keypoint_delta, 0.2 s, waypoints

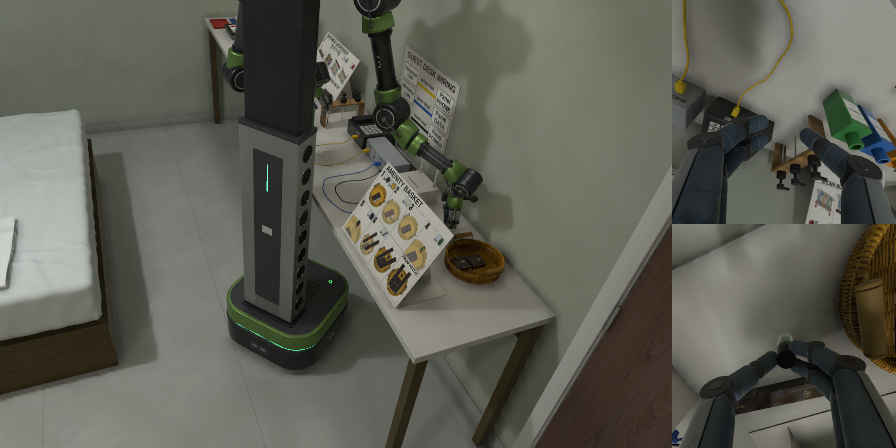R 509 1154 1513, 0 100 -1, 12 -1 -99, 11, tips 0 -14 145, 12 14 146, -12 13 146. L 16 1035 2127, 30 91 30, -77 4 64, 34, tips 0 26 145, 12 -25 146, -12 -25 147. Base. Camera 1208, 5 62 78, 100 -8 0

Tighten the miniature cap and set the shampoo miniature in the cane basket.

R500495501507501491492501513t500511496i500490496m500491497 L500500500497500503503500497t500501500i500500500m500500500 B500500500
